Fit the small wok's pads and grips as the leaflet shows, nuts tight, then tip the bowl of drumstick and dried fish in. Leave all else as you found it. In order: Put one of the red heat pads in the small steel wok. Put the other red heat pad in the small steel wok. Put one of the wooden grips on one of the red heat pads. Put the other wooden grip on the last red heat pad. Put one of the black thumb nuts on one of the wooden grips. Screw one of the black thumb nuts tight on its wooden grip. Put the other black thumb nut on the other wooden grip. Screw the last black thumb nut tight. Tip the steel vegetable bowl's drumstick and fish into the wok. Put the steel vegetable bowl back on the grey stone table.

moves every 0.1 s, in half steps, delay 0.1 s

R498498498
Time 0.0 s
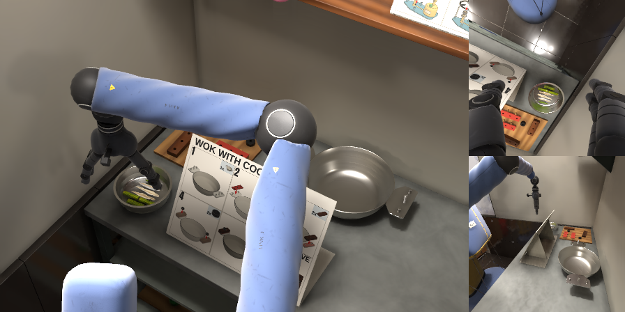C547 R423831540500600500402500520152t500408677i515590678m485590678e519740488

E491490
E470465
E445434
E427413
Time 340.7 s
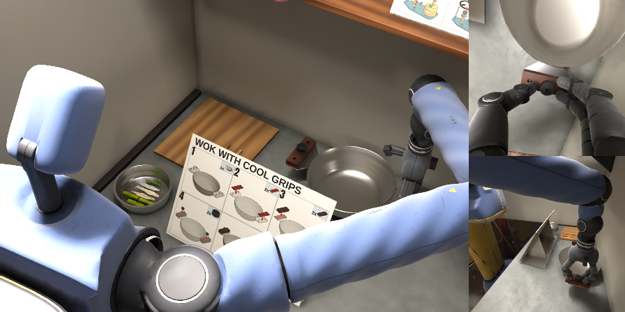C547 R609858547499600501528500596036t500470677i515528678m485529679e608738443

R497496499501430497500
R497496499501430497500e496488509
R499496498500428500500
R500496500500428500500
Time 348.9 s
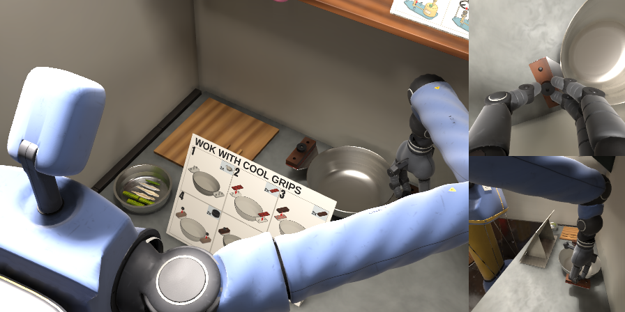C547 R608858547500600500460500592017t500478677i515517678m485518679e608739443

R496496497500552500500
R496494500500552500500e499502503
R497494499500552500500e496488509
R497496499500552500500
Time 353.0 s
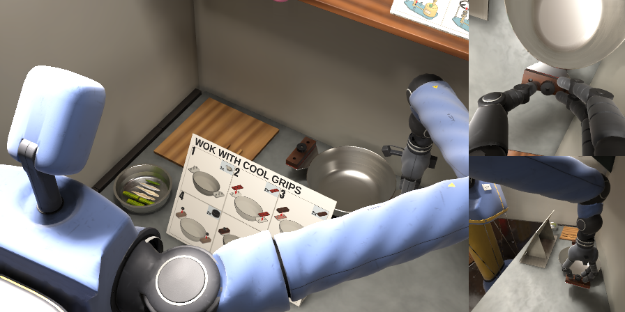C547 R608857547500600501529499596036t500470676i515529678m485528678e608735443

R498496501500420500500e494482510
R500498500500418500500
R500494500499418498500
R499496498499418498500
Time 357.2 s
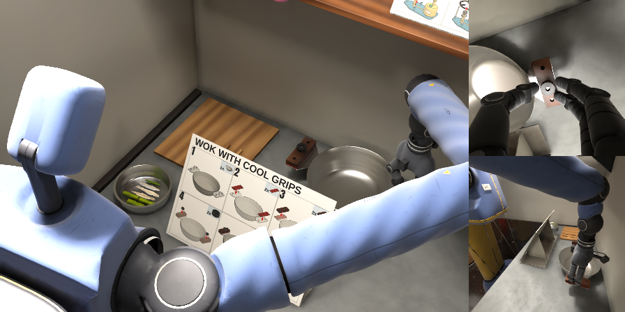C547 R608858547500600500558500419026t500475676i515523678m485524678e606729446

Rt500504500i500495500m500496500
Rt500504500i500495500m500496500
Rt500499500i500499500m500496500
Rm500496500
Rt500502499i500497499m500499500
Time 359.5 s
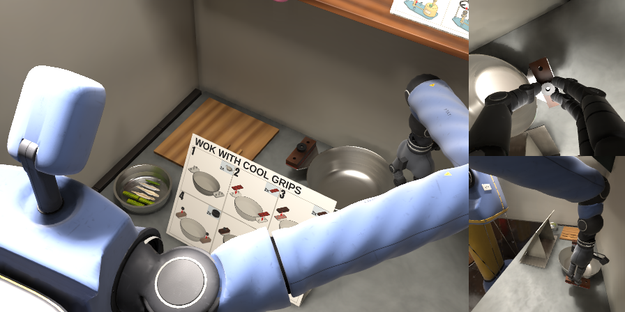C547 R608858547500600500545500411017t500479676i515518678m485518678e606730446

R497496499500544500500
R497494499502544499500
R496494497502546499500
R496496497500546500500
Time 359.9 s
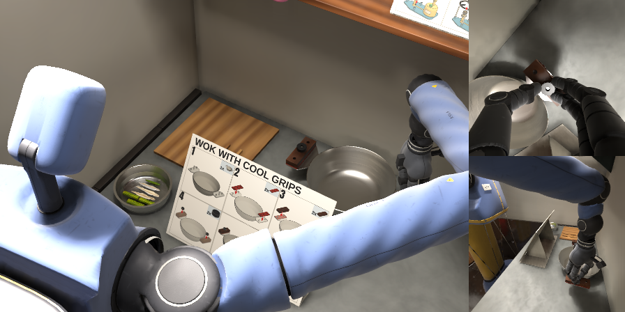C547 R608858547501600501508501400017t500479676i515518678m485518677e607733444

R497496499500544500500e499510507
R498494501500544500500
R498494501500546500500
R499496498500546500500
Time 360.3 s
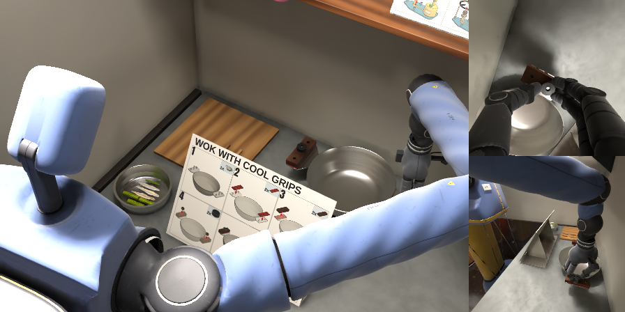C547 R608858547500600500478500403017t500479676i515518678m485518678e608735444

R499496498500544500500
R497494499500544500500
R497496499500546500500
R497496499500546500500e500510504
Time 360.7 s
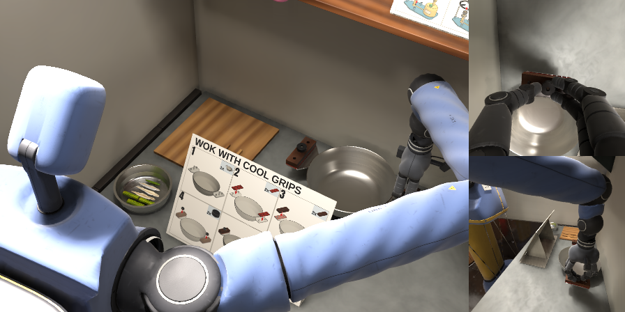C547 R609858547500600500442500419017t500479676i515518678m485518678e608738443

R497494499500544500500
R497494499500544500500
R496496497500544500500
R497494499500544500500e499506503
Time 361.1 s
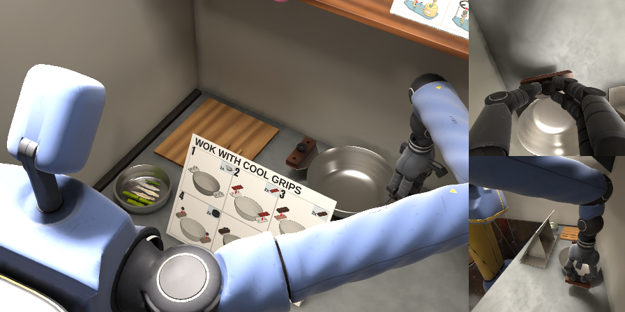C547 R609858547500600500420500440017t500479676i515518678m485518678e608739443

R497494499500546500500e496490509
R497494499500546500500e496486509
R497494499500544500500
R497494499500544500500
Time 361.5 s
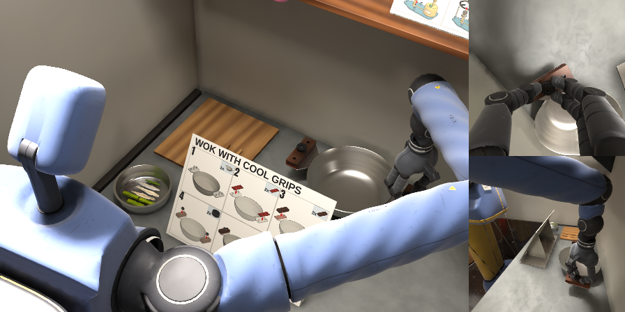C547 R609858547500600500404500471017t500479676i515518678m485518678e608737444

R497496499500544500500
R497494499500546500500
R496494497500546500500e499506503
R495494498502544499500e498498505
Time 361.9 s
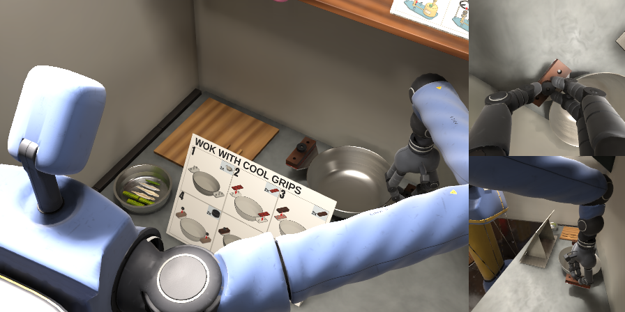C547 R609858547500600500400500510017t500479676i515518678m485518678e608739443

R496494500500544500500e497486506
R497494499500544500500
R497496499500544500500
R497496499500546500500
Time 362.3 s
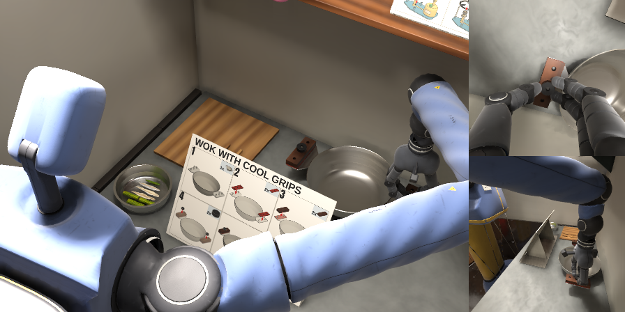C547 R609858547500600500408500539017t500479677i515518678m485518678e608737443

R496494497500546500500e501510502
R496496497500544500500
R497496499500544500500e499502503
R497494499500546500500e497488506
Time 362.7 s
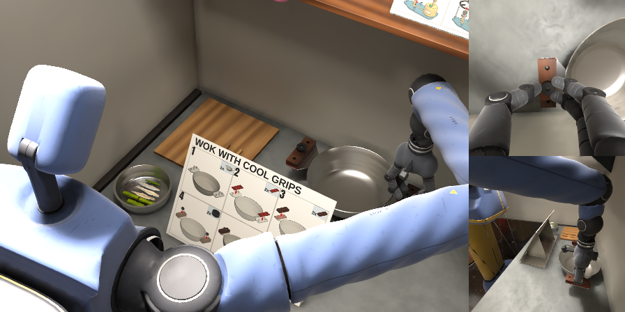C547 R609858547500600500430500571017t500479676i515518678m485518678e608739443

R497494499500546500500e497488506
R497494499500544500500
R496494497500544500500
R496494497502544499500
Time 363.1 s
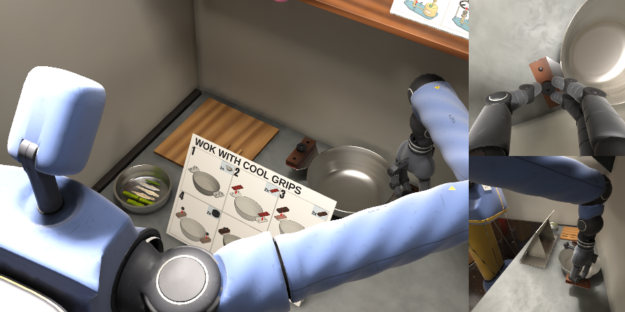C547 R609858547500600500454500589017t500479676i515518678m485518678e608737443

R495496498502544499500
R495496498500546500500e500510504
R496494500500546500500e496488509
R496494500500544500500e496484509
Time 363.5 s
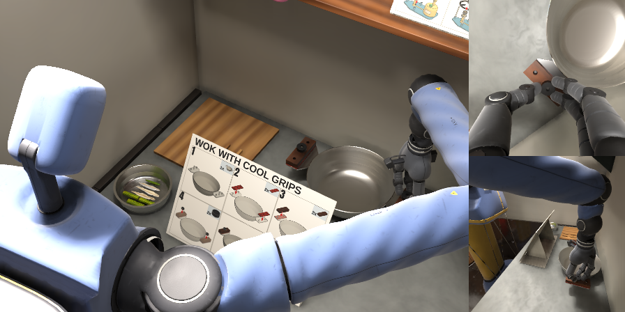C547 R608858547500600500488500599017t500479676i515518678m485518678e609740442

R497494499500544500500
R497496499500546500500
R496496497501546502500e501512502
R496494497501544502500
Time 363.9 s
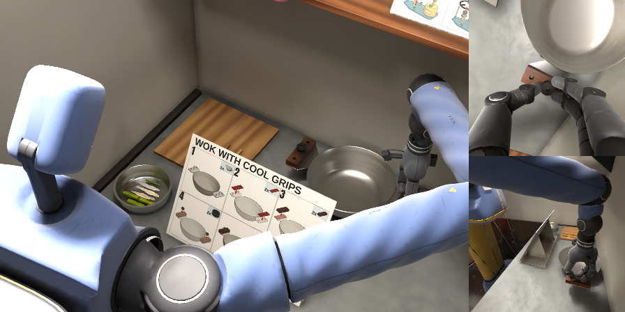C547 R608858547500600500523500597016t500479676i515518678m485518678e608738443

R497494499500544500500
R497494499500544500500
R497494499502544499500e497490504
R496494497502546499500e495478507
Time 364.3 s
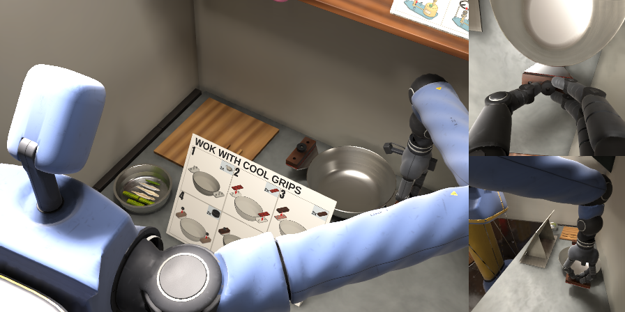C547 R608858547500600501554500584016t500479676i515518678m485518678e609740443

R496494497500546500500
R497494499500540500500
R499494498500530500500
R499494498500518500500t500510496m500495499
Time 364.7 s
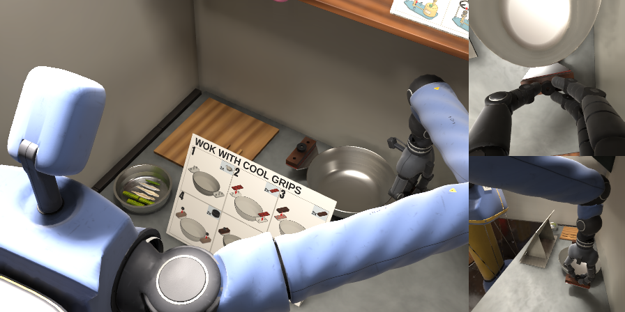C547 R608858547500600501578499563017t500479676i515518678m485518678e608738443

R497494499
hold
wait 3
Rt500505498i500496499m500497499
Rt500501500i500499500m500499500
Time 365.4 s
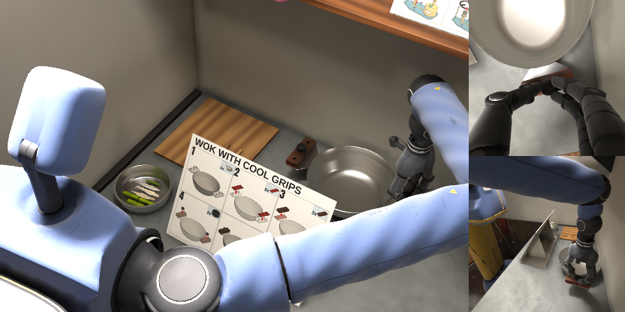C547 R608858547500600501581499559018t500478677i515519678m485518678e608739443

Rt500499500i500501500m500502500
Rt500497500i500503500m500503500
Rt500496500i500504500m500504500
Rt500492500i500509500m500509500
Rt500495500
Rt500497500m500505500
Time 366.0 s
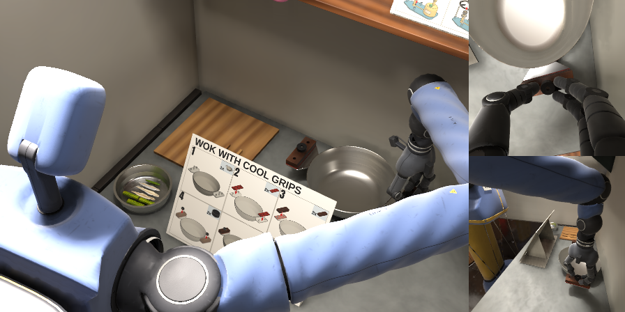C547 R608857547500600501581500558031t500472677i515525679m485525678e608738443

hold
hold
R497496499500492500500
R499496498500476500500
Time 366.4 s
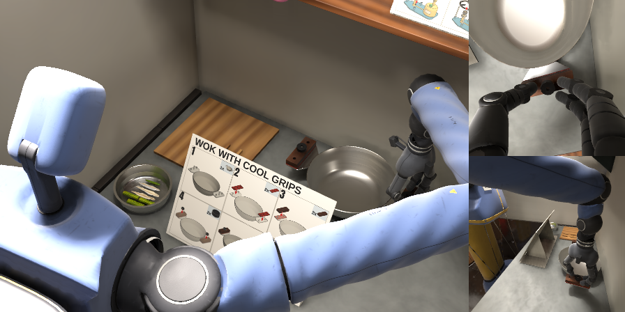C547 R608857547500600501581500559035t500471677i515529679m485528678e608738443

R499496498499454498500
R497496499499432498500e496486509
R498496501500422500500
R499496498500420500500
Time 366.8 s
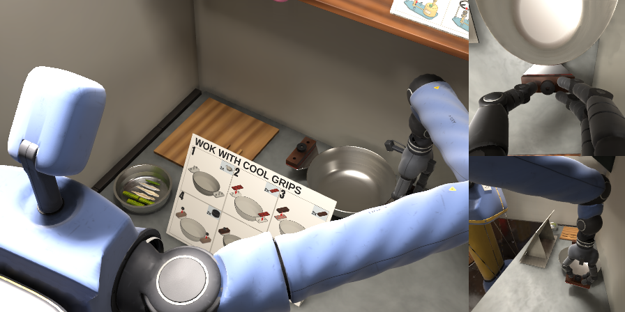C547 R608858547500600500557500582035t500471677i515529679m485528678e608737443

R499498498500418500500e497488506
R497498499500418500500
R497496499500420500500e494482510
R499496498501418497500
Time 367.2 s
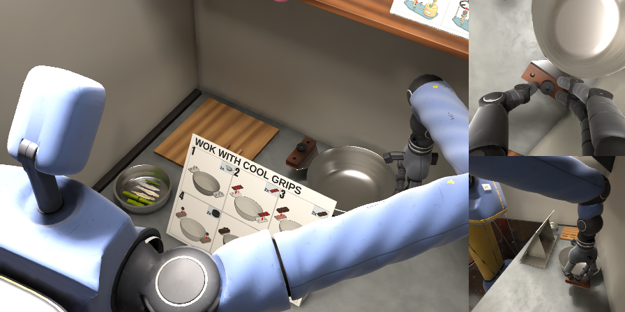C547 R608858547500600500498500600035t500471677i515529679m485528678e607733444

R500494500501418497500
R497498499500420500500e493484513
R497498499500420500500e498500508
R498494501499418498500e502514504
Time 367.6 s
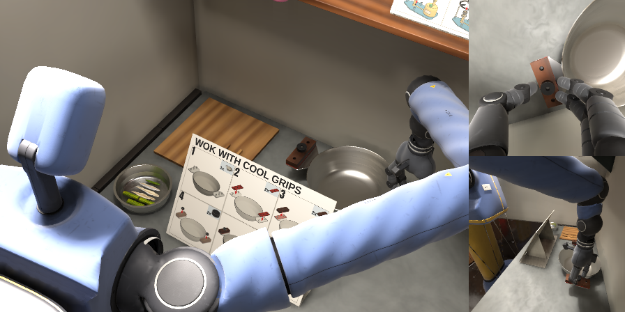C547 R609858547500600501440499580035t500471677i515529679m485528678e606728446

R499498498499418498500
R498496501500418500500e498502505
R497494499500420500500e501510502
R497494499500420500500
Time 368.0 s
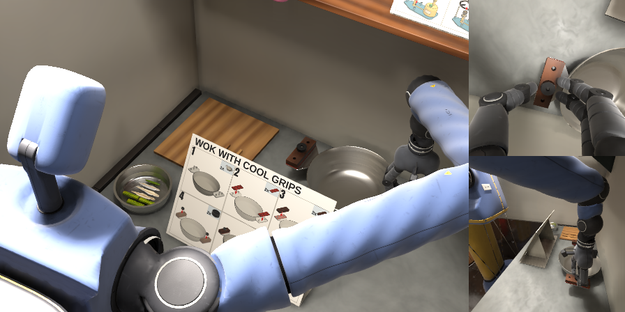C547 R609858547500600500402500521035t500471677i515529679m485528678e606729445

R497496499499418498500
R496496502499418498500e499508507
R496496502500420500500
R499498498500420500500
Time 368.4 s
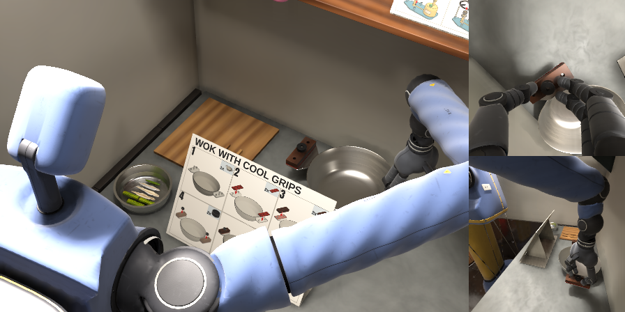C547 R609857547500600500406500467035t500471677i515529679m485528678e606729446

R497496499500418500500e498502505
R495496498500418500500e501512502
R496496500501418497500
R497496499501418497500
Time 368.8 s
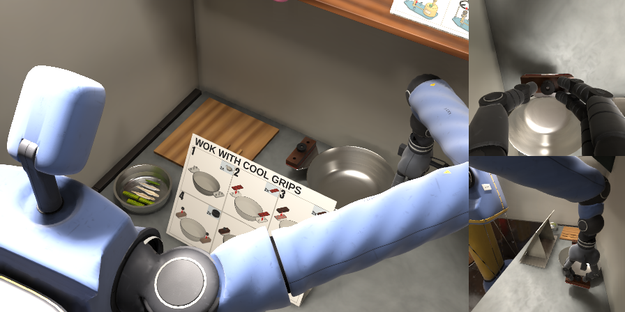C547 R609858547500600500443500418035t500471677i515529679m485528678e606729446

R496496500500420500500e502514504
R496498500500420500500
R499498498500418500500
R496494500500418500500e498502505
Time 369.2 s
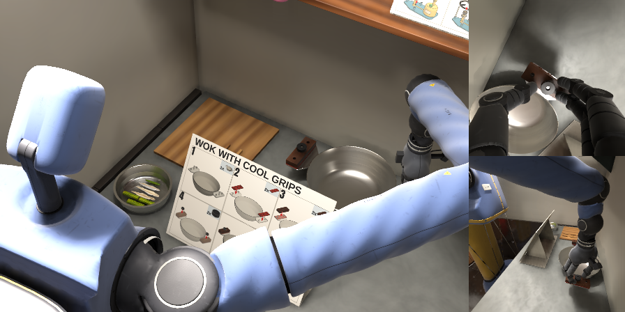C547 R608858547500600500502500400035t500471677i515529679m485528678e606729446

R495496498499428498500e503518501
R496498497499446498500
R497496499500466500500
hold
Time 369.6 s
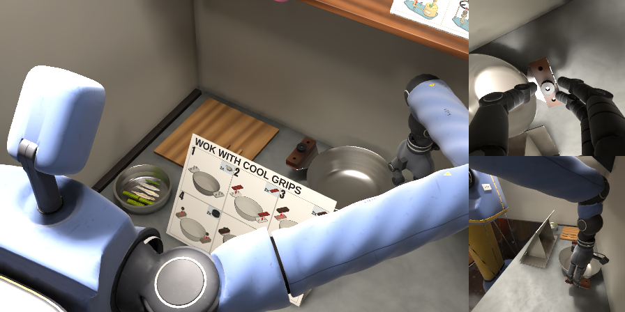C547 R608858547501600500553500415035t500471677i515529679m485528678e606730446

R496496497500498500500
hold
R497496499
hold
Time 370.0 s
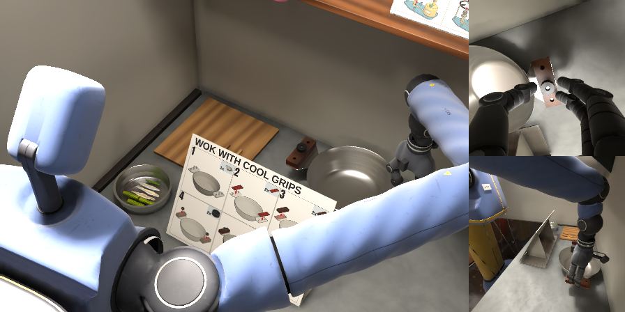C547 R608858547501600500558500418035t500471677i515529679m485528678e606729446

hold
Rt500506500i500494500m500494500
hold
Rt500506500i500494500m500494500
Rt500506500i500494500m500494500
Rt500506500i500494500m500494500
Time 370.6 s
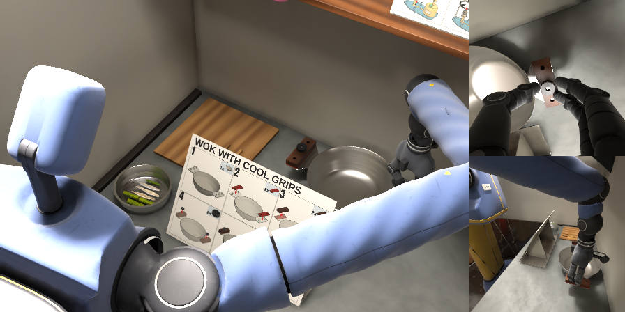C547 R608858547501600500558500418024t500476677i515523679m485523678e606729446

Rt500501500i500494500m500494500
Ri500497499m500499499
Rt500506498i500496498m500496498
Rt500511496i500495497m500494497
Rt500512496i500494498m500493498
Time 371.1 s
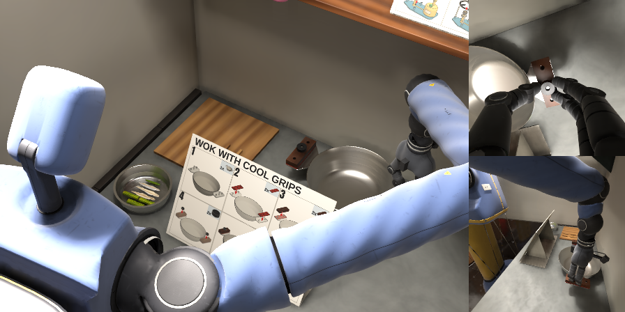C547 R608858547501600500558500418018t500478677i515519678m485519678e606729446

Rt500509497i500495498m500494498
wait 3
Rt500509497i500494498
Rm500493498
hold
Rt500510497
hold
Rt500510496
Rt500511496i500493498m500492498
R499496498500504500500
R499496498500514500500m500492497
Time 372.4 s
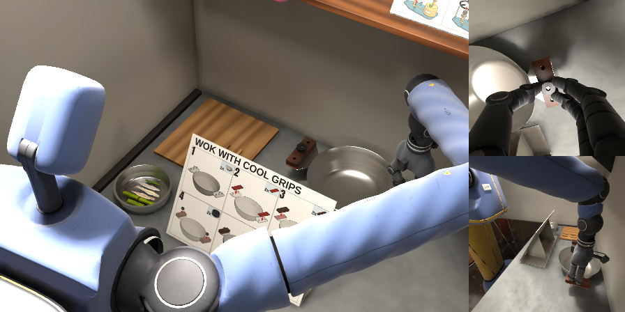C547 R608858547500600500558500418017t500479677i515519678m485519678e606730446

R499496498500526500500
R499496498500538500500
R499496498500544500500
R498496496502546499500
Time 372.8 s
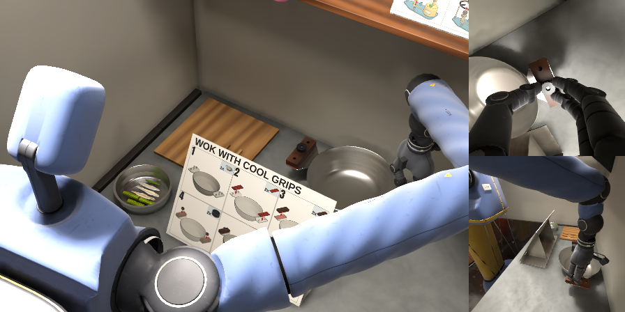C547 R608858548500600500538500407017t500479677i515518678m485519678e607732445

R498496496502546499500
R496496497500546500500e500510504
R497496499500546500500
R498496501500546500500
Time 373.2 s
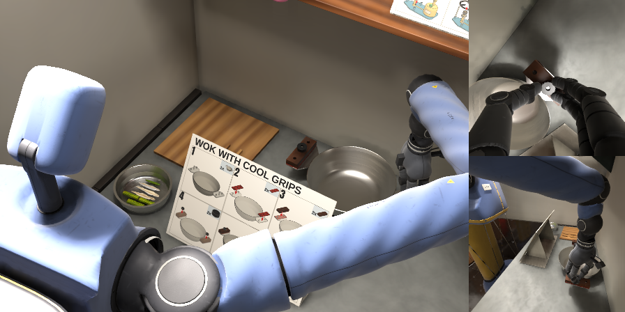C547 R608858547500600501504501400017t500479677i515518678m485519678e607734444

R497496499500546500500
R497496499500544500500
R499496498500544500500
R499496498500546500500
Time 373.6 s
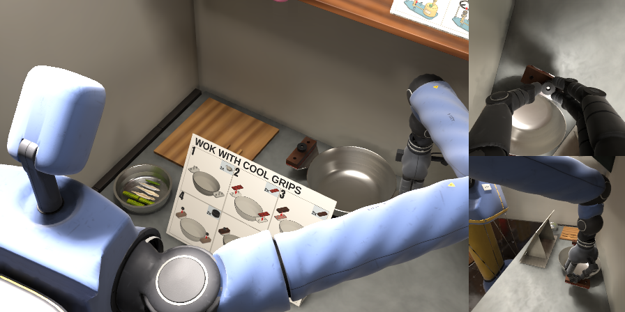C547 R608858547500600500470500405017t500480677i515518678m485519678e608736444

R497496499500546500500e500510504
R497496499500544500500
R497496499500544500500
R497496499500544500500
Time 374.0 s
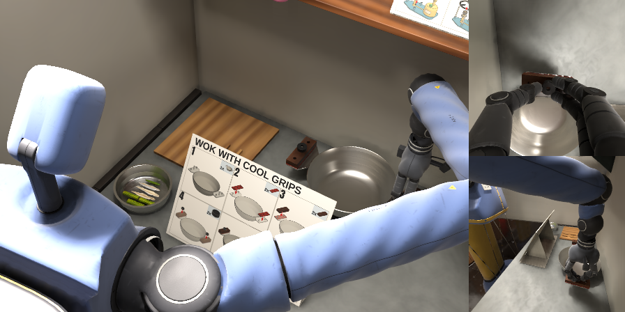C547 R609858547500600500442500419017t500480677i515519678m485519678e608737444

R497496499500544500500
R497494499500546500500
R497494499500546500500e498498505
R497496499500544500500e495478507
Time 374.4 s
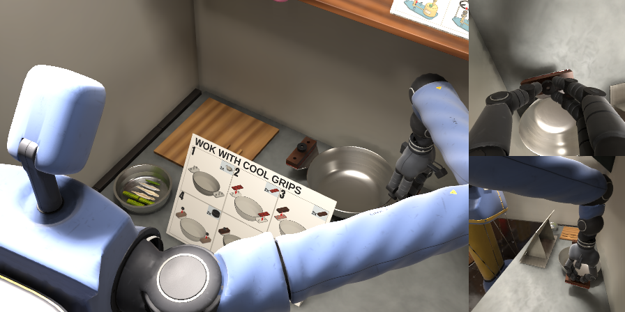C547 R609858547500600500418500443017t500480677i515519678m485519678e609740443

R497494499500544500500
R497494499500546500500
R497496499500546500500
R497496499500544500500
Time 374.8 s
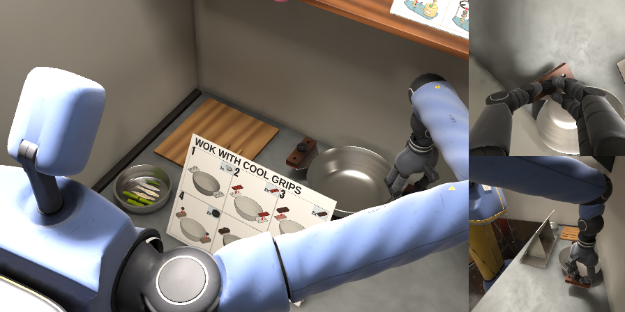C547 R609858547500600500403500475017t500480677i515519678m485519678e608738443

R496496497500544500500
R495494498500544500500e501510502
R495496498500544500500e498496505
R497496499502546499500e496484509
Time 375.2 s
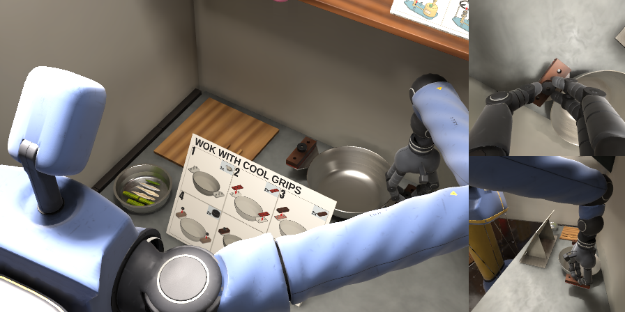C547 R609858547500600500401500514017t500480677i515518678m485519678e609739443

R496494500502546499500
R496494500500544500500
R496496500500544500500
R496496500500544500500e501510502
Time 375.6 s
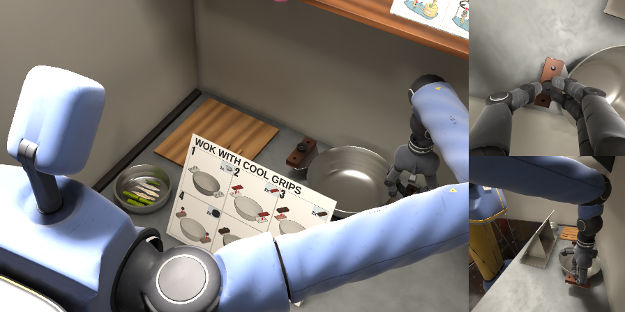C547 R609858547500600500410500543017t500479677i515518678m485519678e608738443

R495494498500544500500
R495494498500546500500e499504503
R495496498500546500500e497490506
R496494500500544500500e497488506
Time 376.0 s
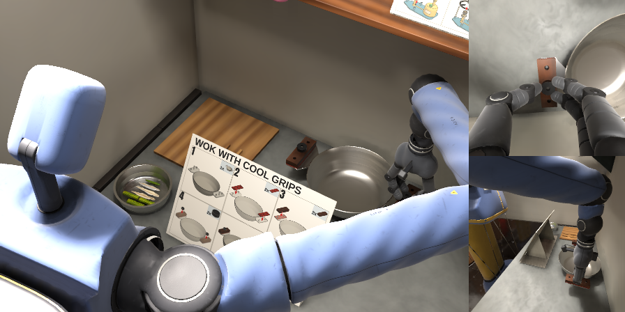C547 R609858546500600500430500571017t500479677i515518678m485519678e609739443

R496494500500544500500
R496496500500544500500
R496496500501544502500
R496494500503546501500
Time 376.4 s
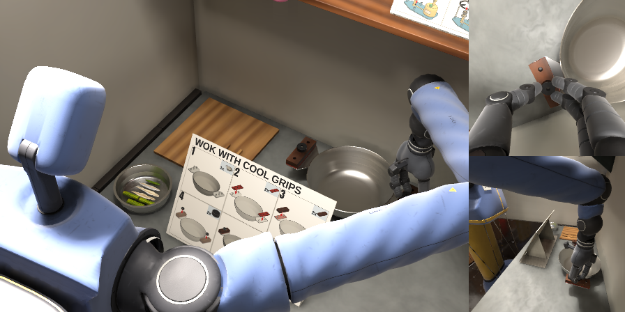C547 R609858546500600500462500593017t500479677i515518678m485519678e609739443

R496494500502546499500e499504503
R496494500500544500500e495486512
R496494500500544500500e495484512
R496494500500544500500
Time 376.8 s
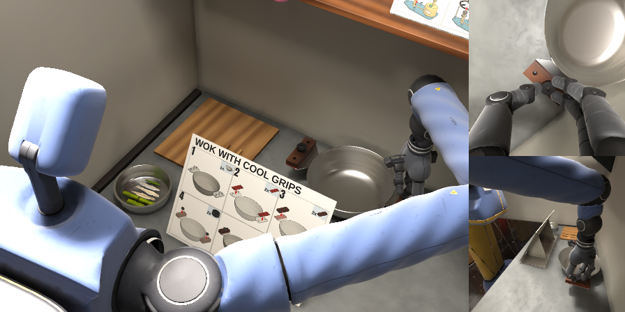C547 R608858546500600501496499600017t500479677i515518678m485519678e608737443

R497496499500546500500
R497498499500546500500
R497496499500544500500
R496496500500544500500
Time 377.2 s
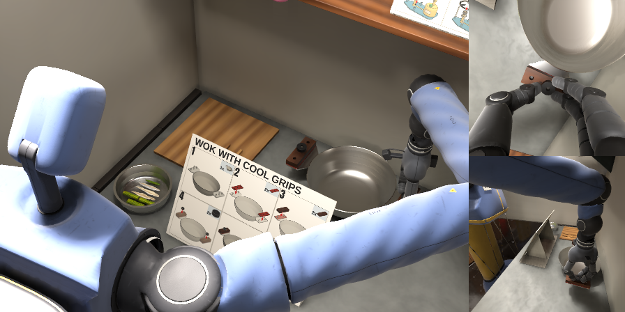C547 R608858547500600500527500596017t500480677i515518678m485519678e608739443

R496496500502546499500e501508502
R497496499502546499500e497488504
R497496499500544500500e496486509
R497494499500544500500
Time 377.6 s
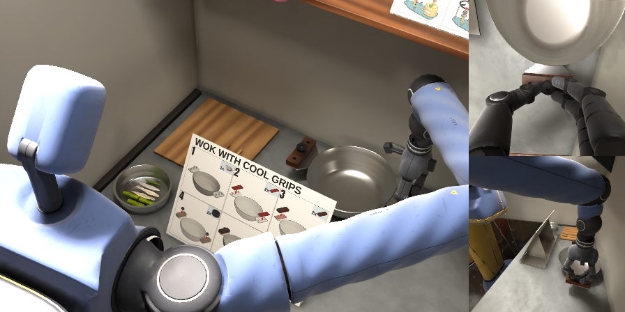C547 R608858547501600501558499581016t500480677i515518678m485519678e608738443

R497496499500540500500
R497496499500530500500
R497494499500518500500e499500503
R497494499500508500500
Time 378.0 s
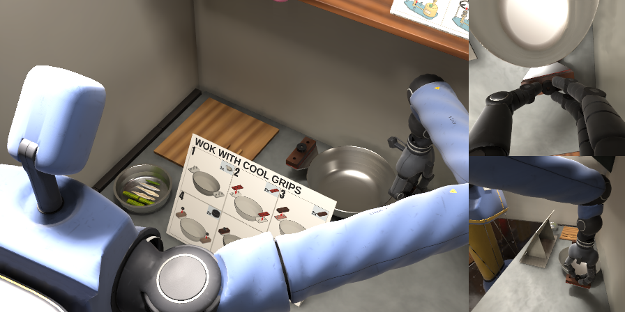C547 R608858547500600500579499561016t500480677i515518678m485519678e608739443

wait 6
Rt500506498i500496499m500496499
Rt500499500i500499500m500499500
Rt500498500i500501500m500501500
Rt500497500i500503500m500503500
